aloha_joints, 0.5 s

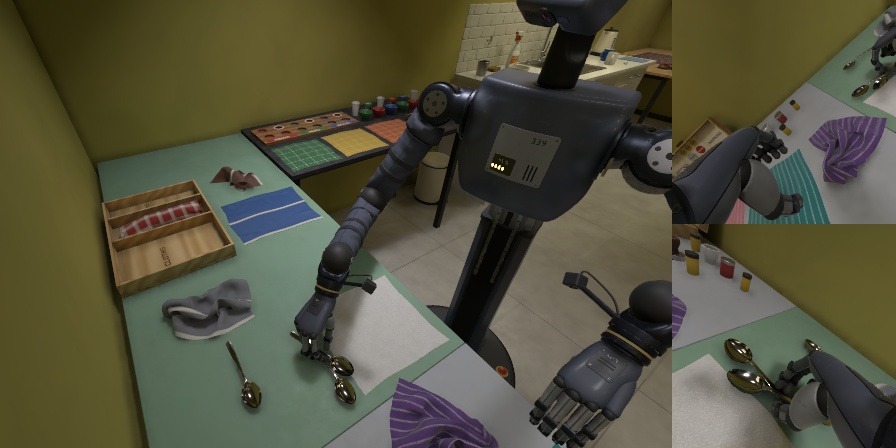R joints 19 21 -25 91 21 -57 25, 587 -160 20, 6 19 -98, 100 6 7, 16, tips 15 31 124, 23 62 126, 6 62 125, -10 40 66, -21 39 59. L joints 33 70 -47 130 36 -58 46, 482 251 188, 17 0 -99, -95 27 -16, 60, tips 15 -10 124, 21 -84 126, 4 -84 125, -12 -84 121, -27 -87 109. Torso joints 759. Base. Camera 890 148 732, -59 -53 -61, -68 74 2
[0.578, 1.217, -0.817, 2.270, 0.631, -1.010, 0.797, 0.62, 0.015, -0.010, 0.124, 0.021, -0.084, 0.126, 0.004, -0.084, 0.125, -0.012, -0.084, 0.121, -0.027, -0.087, 0.109, 0.324, 0.367, -0.437, 1.584, 0.364, -0.996, 0.436, 0.17, 0.015, 0.031, 0.124, 0.023, 0.062, 0.126, 0.006, 0.062, 0.125, -0.010, 0.040, 0.066, -0.021, 0.039, 0.059, 0.759, 0.000, 0.000, 0.000]

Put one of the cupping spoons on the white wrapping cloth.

[0.578, 1.217, -0.817, 2.270, 0.631, -1.010, 0.796, 0.62, 0.015, -0.009, 0.124, 0.021, -0.084, 0.126, 0.004, -0.085, 0.125, -0.012, -0.084, 0.121, -0.028, -0.087, 0.109, 0.323, 0.367, -0.437, 1.584, 0.362, -0.995, 0.436, 0.08, 0.015, 0.036, 0.124, 0.023, 0.058, 0.125, 0.006, 0.058, 0.125, -0.010, 0.041, 0.066, -0.021, 0.039, 0.059, 0.759, 0.000, 0.000, 0.000]
